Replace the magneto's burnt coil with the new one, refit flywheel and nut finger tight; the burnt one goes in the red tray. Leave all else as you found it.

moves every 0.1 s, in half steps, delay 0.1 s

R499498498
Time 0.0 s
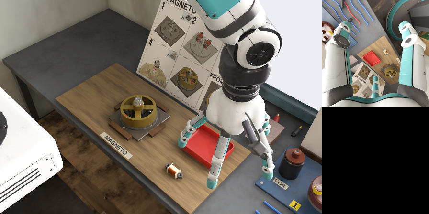C545 R531632357500600500429500571158t500410647i585472647m553573647r447573647l415472647e463495344

Ri502499499l498499499
Ri510497495l490497495
Ri519494490l481494490
Ri518494489l482494489
Ri517495487l483495487
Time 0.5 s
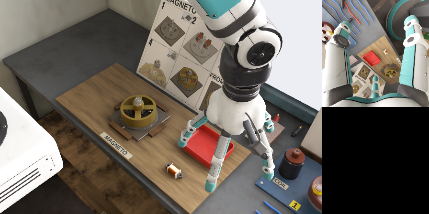C545 R531632357500600500429500571158t500410647i603466638m553573647r447573647l397466638e463495344

Ri509497492l491497492
Ri509497492l491497492
hold
Ri504499496l496499496
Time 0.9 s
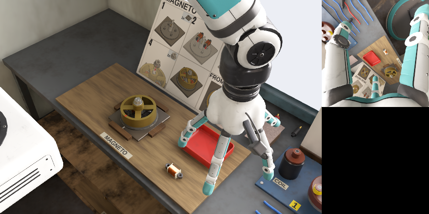C545 R531632357500600500429500571158t500410647i612464630m553573647r447573647l388464630e463495344

R492504506500510500500t500504500i501500499m498497500r502497500l499500499
R483510519500524500500t500507500m496494500r504494500
R476514527500534500500t500510500m494492500r506492500
R475516530500536500500t500510500m494492500r506492500
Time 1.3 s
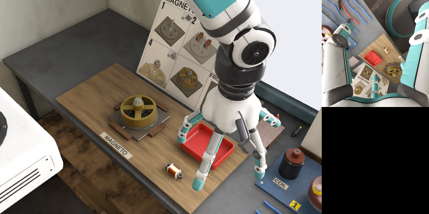C545 R529634361500600500441500581148t500418647i613464629m548566647r452566647l387464629e463495346

R475516530500536500500t500508500m494492500r506492500
R476516529502538499500t500506500m498497500r502497500
R476516527502538499500t500505500m498497500r502497500
R476516527500536500500t500498500m500499500r500499500
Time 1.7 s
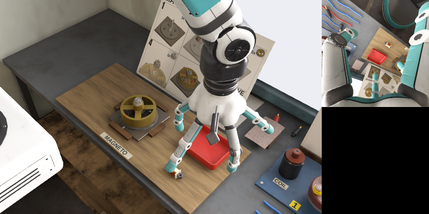C545 R523638367500600500466500594131t500427647i613464629m544560647r456560647l387464629e463495349

R476516529500536500500t500504501i497501502m494492500r506492500l503501502
R475518530500536500500t500498500i500499500m499500500r501500500l500499500
R474516528500536500500t500502499i501499499m499500499r501500499l499499499
R476516527502536499500t500508500i500500501m496494500r504494500l500500501
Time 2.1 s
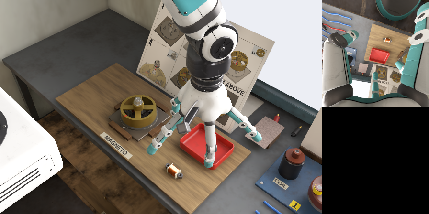C545 R518642374500600499493501600126t500427647i613463629m541557647r459557647l387463629e464496353

R476514527502536499500t500520500i496502504m489485500r511485500l504502504
R476514527500536500500t500501500i500501500m501500500r499500500l500501500
R476516529501536502500t500492499i502499498m505507500r495507500l498500498
R478518528503536501500i502499498l498499498
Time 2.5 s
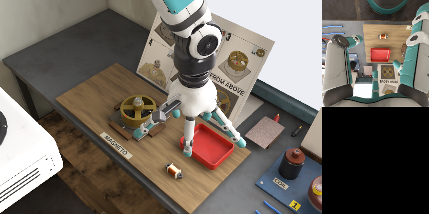C545 R513646381500600500521500598115t500434647i611464631m539553647r461553647l390465632e464497357

R478516528502536499500i503499497l497498497
R476514527500536500500i501500499l497499497
R476516527500536500500l499500499
R476518529500536500500i501499499
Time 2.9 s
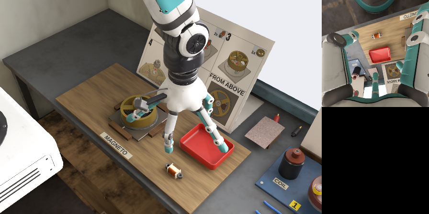C545 R509650388500600500547500588125t500430646i611464631m541557647r459557647l387463629e464499362

R483512519500526500500i502499498
R493504508502512499500
Ri501500499
hold
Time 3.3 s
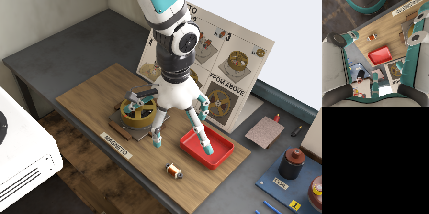C545 R506652391500600500558500582125t500430646i613463629m541557647r459557647l387464629e464500364

hold
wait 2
R498496496
hold
hold
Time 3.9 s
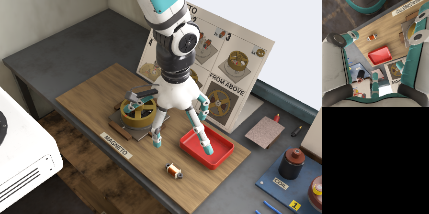C545 R506651390500600500557500582125t500430646i613463629m541557647r459557647l387464629e464500364

hold
R491502513500514500500t500502500m500499500r500499500
R483504528500530500500t500506500m497496500r503496500
R479506535500536500500t500509500m495493500r505493500
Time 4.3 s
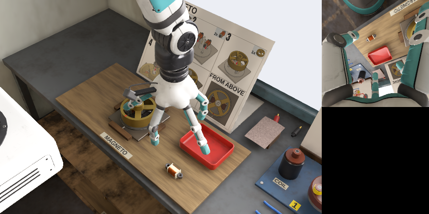C545 R505652394500600500566500575122t500432646i613463629m541556647r459556647l387464629e464500366

R478506533500536500500t500510500m494492500r506492500
R478506533500534500500t500507500m494491500r506491500
R478506533501534502500t500505500m494491500r506491500
R478504533503536501500t500504500m497496500r503496500
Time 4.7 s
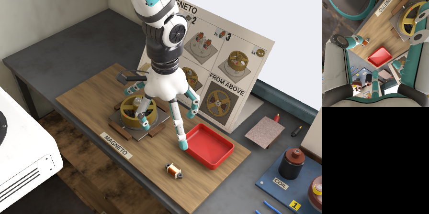C545 R500654401500600499584500555098t500442646i613463629m533546647r467546647l387464629e462502370

R481504534502536499500t500504500m497496500r503496500
R481506534500534500500t500504500
R478508533500534500500
R478508533500536500500t500512498i496501503m494491498r507491498l503501503
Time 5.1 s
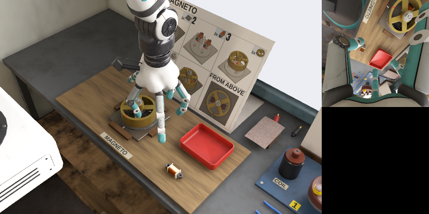C545 R496655409500600499595500531089t500447646i613463629m531542647r469542647l387464629e461503375

R480506532503536501500t500502500i500499500m499499500r501499500l500500499
R480506532503534501500i501500499
R481506534500534500500
R481504534500534500500l498499498
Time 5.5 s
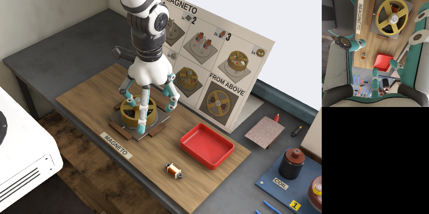C545 R491657417500600499600500504084t500449646i612464630m529540647r471540647l391465632e459505380

R481504534502534499500l498499498
R480506532502536499500
R478506533501536502500l496499496
R481504534501534502500
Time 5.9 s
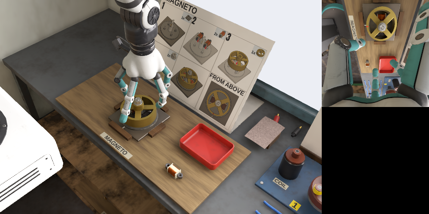C545 R487659425500600500597500477085t500449646i613464629m530541647r470541647l391465633e457507385

R481504534502534499500
R480506532500536500500l498499498
R482506531500534500500
R489502519500520500500
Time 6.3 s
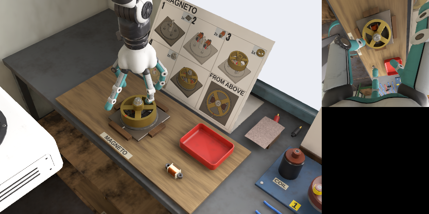C545 R483660433500600499588500452085t500449646i613464629m530541647r470541647l391465633e455510389

Rl496499496
hold
hold
hold
